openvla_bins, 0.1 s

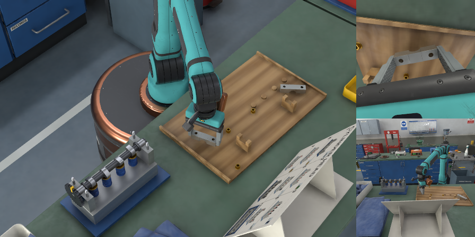R 84 57 1883, 2 64 77, -90 -32 29, 86. Camera 1533, -2 -64 -77

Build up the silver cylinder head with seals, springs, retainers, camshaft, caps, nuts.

128 128 128 128 128 128 175
